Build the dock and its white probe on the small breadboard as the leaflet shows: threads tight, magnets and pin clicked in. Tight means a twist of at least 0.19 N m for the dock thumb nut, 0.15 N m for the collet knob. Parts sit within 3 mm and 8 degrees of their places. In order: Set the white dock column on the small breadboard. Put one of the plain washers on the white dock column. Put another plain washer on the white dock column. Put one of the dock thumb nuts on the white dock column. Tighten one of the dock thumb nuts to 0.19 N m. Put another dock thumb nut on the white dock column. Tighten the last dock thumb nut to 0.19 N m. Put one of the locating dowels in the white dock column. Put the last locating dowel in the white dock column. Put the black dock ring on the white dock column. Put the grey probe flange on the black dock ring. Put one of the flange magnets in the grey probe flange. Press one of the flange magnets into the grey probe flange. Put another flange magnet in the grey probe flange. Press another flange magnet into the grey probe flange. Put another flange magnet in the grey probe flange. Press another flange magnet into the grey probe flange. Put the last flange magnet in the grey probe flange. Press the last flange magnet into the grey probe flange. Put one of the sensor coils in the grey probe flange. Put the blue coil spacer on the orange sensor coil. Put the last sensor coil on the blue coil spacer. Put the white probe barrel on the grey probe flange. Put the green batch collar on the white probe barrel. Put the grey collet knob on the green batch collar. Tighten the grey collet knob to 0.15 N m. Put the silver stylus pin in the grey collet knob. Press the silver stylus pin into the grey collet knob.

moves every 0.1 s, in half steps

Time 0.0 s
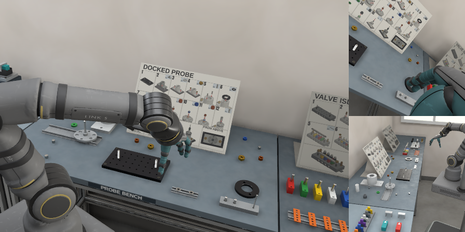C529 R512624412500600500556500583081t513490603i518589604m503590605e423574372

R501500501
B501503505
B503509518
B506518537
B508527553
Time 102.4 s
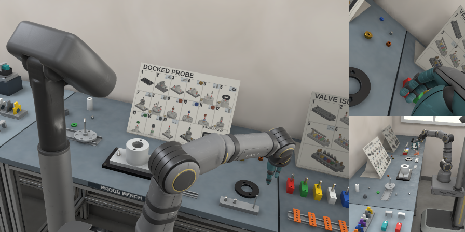C529 R592658445500600500558500582036t513515604i520564606m505563606e511607384

hold
hold
hold
hold
hold
R490504519
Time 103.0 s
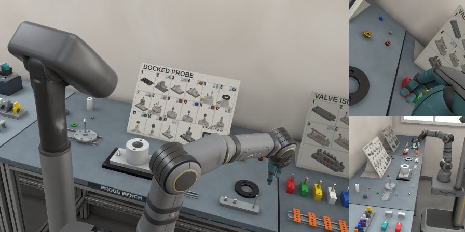C529 R592658446500600500558500582036t513515604i520564606m505563606e512607384

R477508542500498500500
R460514574500496500500
R450518597
R443522619500494500500
R444526632
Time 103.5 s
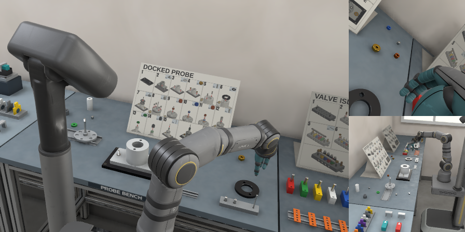C529 R585660461500600500556500583036t513515604i520564606m505563606e511607388

R451526642500494500500
R464528649500494500500
R484528652500494500500
R501530651501494502500
R516532644501494502500
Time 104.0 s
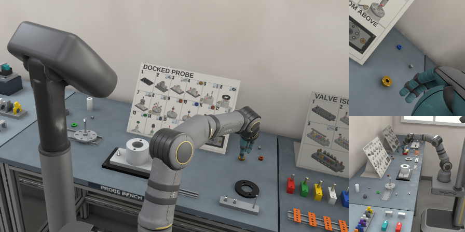C529 R580665487500600499553501585036t513515604i520564606m505563606e511614411

R522534631503494501500
R522538604
R519540574
R511530542
hold
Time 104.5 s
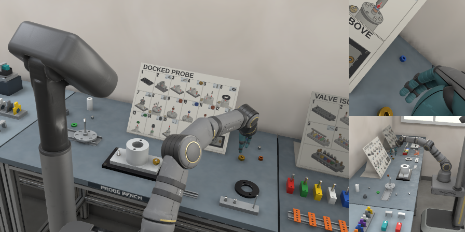C529 R583673507500600500551501586036t513515604i520564606m505563606e518626426

hold
hold
R502500499
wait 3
R505524497
R506548494
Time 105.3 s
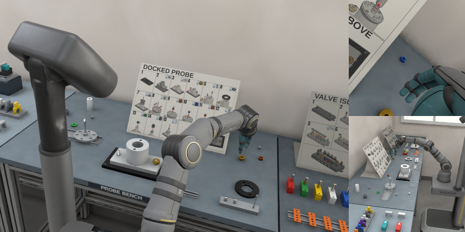C529 R584673507500600500551500586036t513515604i520564606m505563606e518627427

R506562494
R504558495
R501538497
hold
R500508500
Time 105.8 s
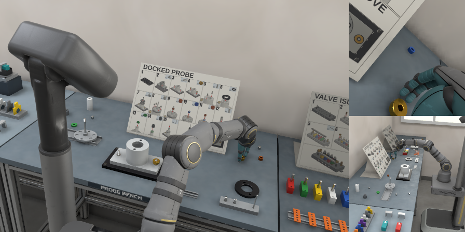C529 R584683506500600500551500586036t513515604i520564606m505563606e518627427

hold
hold
hold
Rt500503500i500496500m500496500
Rt500505500i500494500m500494500
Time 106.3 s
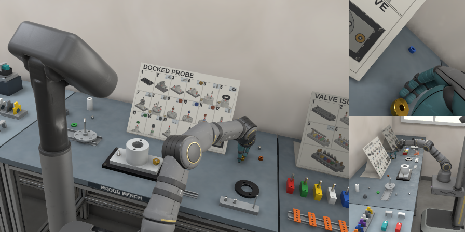C529 R584683506500600500551500586033t513516604i520562606m505561606e518627427

Rt500505500i500494500m500494500
Rt500504500i500494500m500494500
Rt500504500i500494500m500494500
Rt500504500i500494500m500494500
Rt500499500i500494500m500498500
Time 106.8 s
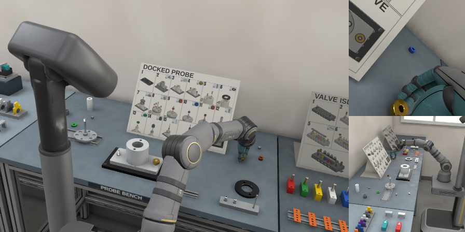C529 R584683506500600500551500586021t513521605i520554606m505554606e518627427

Rt500504499i500497499m500497498
Rt501512497i499496498m500495497
Rt502519495i499494497m500493497
Ri499493497
Ri499491497m499492497
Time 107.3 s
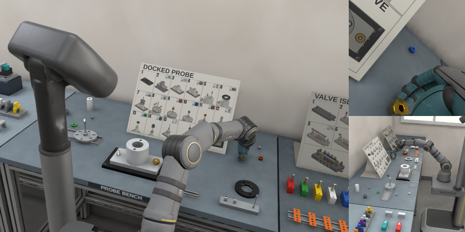C529 R584683506500600500551500586018t513522604i520553605m506553605e518627427

hold
hold
hold
hold
R499474498e496500502
R492452498500498500500e491494496
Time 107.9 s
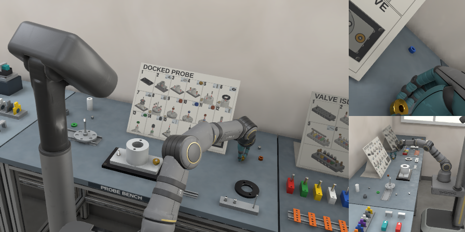C529 R584683506500600500551500586017t513522604i521553605m505552605e518627427

R458434493500492500500e474474480
R416434488500484500500e454454461
R377444482500476500500
R353456479498472501500
R343464477498470501500
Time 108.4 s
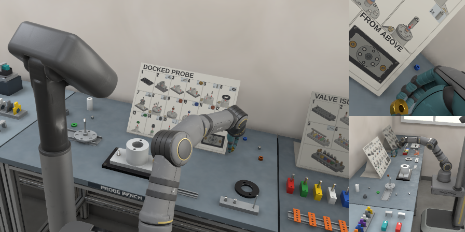C529 R569672504500600500542499591017t513522604i521552605m505552605e510619420

R340468477498470501500
R337468476498470501500
R337468476498470501500
R337468476498470501500
R337468476499470503500
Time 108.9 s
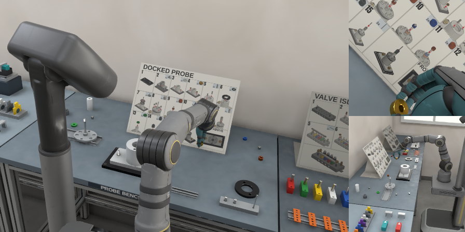C529 R541666501501600500525500597017t513522604i521552605m505552605e502610403

R337468476499470503500
R338468478499470503500
R337468479500470500500
R338468478500470500500
R337468476500470500500
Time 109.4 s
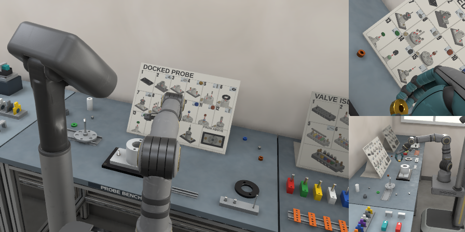C529 R506659496500600500503500600017t513522604i521552605m505552605e504607392

R339468475498470501500t500517495m500493497
R338474478498470501500
R343484477498470501500
R360520480501474502500
R389554482501480502500
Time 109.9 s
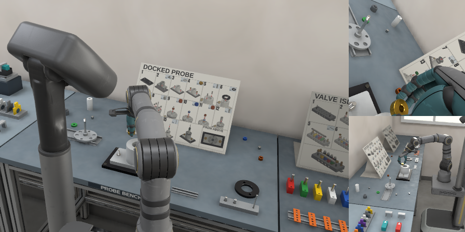C529 R475655492500600500484500599017t512522604i521552605m505552605e501607391

R428578489501486502500
R463576495
R487554498
hold
hold
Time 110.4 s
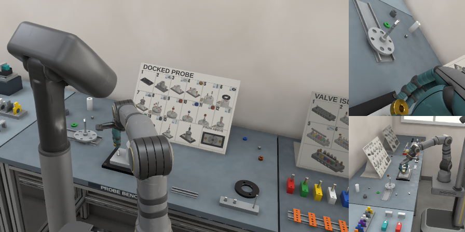C529 R465668491500600500478500597017t512522604i521552605m505552605e499608393

hold
hold
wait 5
R507510501497500499500
R512520501
R512526501496500497500
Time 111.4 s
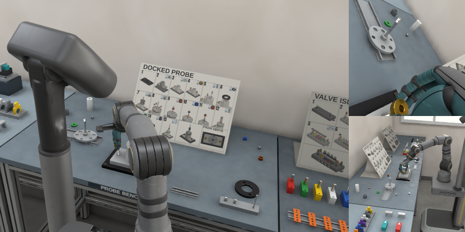C529 R466669491500600500478500597017t512522604i521552605m505552605e499608393

R509526500
R504526500t502517495
R504528500
hold
R503512501
